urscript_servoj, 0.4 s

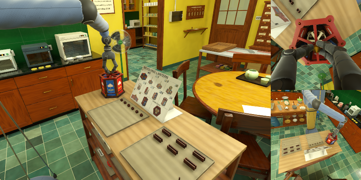R joints 91 3 -109 63 -74 9 17, 898 84 215, 0 -2 -100, -70 72 -1, 10, tips 0 -18 176, 15 10 177, -15 20 178. Torso joints 901. Base. Camera 307 -1088 679, 52 72 -45, 80 -60 -5
servoj([1.5947, 0.0567, -1.9002, 1.1047, -1.3001, 0.1563, 0.2939])
rq_move(238)
set_thumb([0.000, -0.018, 0.176])
set_index([0.015, 0.010, 0.177])
set_middle([-0.015, 0.020, 0.178])
set_torso([0.901])
set_base([0.000, 0.000, 0.0000])

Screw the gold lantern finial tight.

servoj([1.5250, 0.0706, -1.7543, 1.0732, -1.3998, 0.0342, 1.0629])
rq_move(255)
set_thumb([0.000, 0.000, 0.167])
set_index([0.015, -0.001, 0.172])
set_middle([-0.015, 0.001, 0.171])
set_base([0.000, 0.000, -0.0001])
